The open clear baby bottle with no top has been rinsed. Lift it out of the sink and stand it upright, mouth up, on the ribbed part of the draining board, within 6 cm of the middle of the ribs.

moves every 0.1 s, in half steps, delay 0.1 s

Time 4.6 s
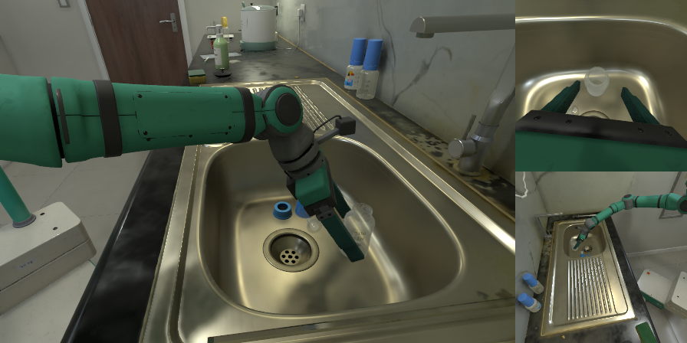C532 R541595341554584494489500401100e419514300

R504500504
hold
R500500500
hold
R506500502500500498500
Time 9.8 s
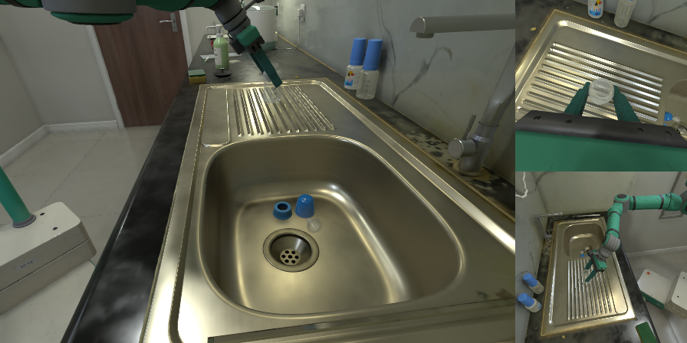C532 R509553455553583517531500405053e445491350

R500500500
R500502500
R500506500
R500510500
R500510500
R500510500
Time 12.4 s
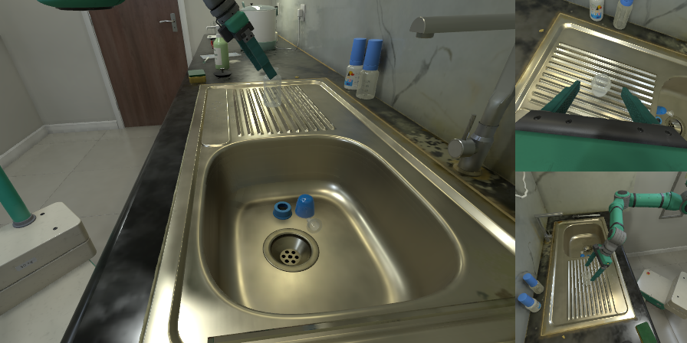C532 R501542453553583518531500405100e444487346

R469432489
R476444491
R480454493
R486468495
R494484498
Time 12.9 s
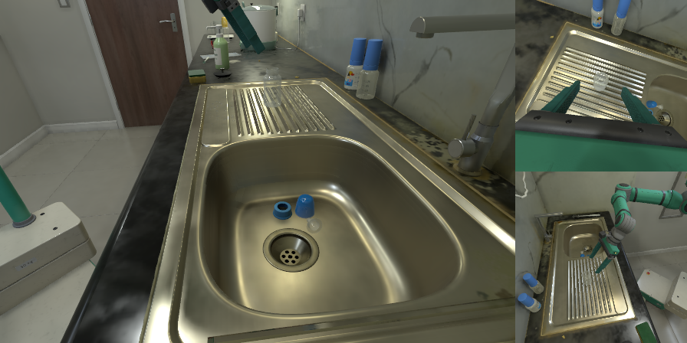C532 R494526450553583517531500405100e443476342

hold
hold
hold
hold
R500500500
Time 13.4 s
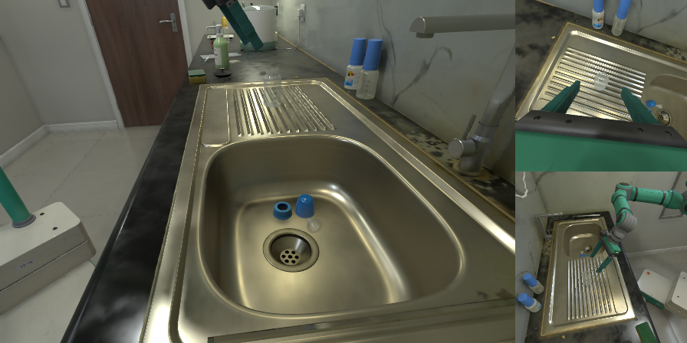C532 R493526451552583518531500405100e443476343

R502500498
hold
hold
R498498500
R498498502
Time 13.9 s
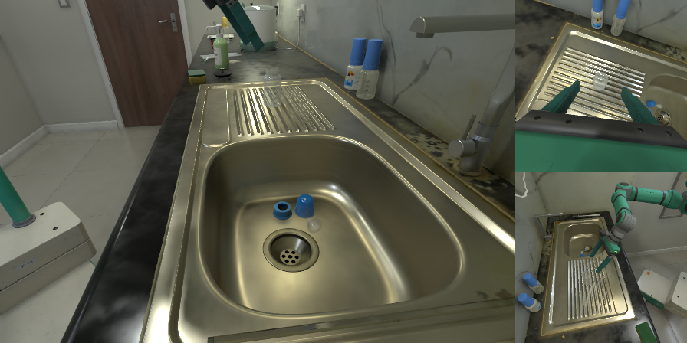C532 R494526450552583517531500405100e443476342

hold
R500500500
hold
hold
hold
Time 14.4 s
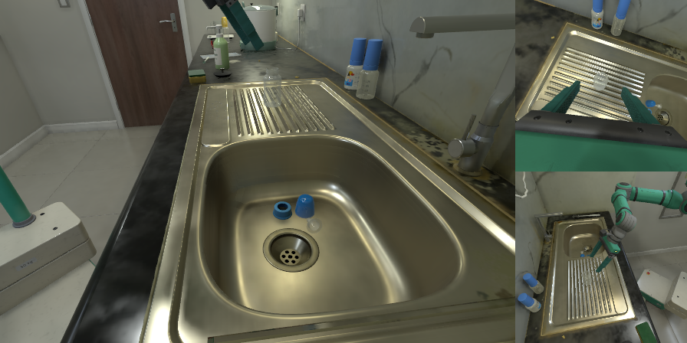C532 R494526450552583517531500405100e443476342

done
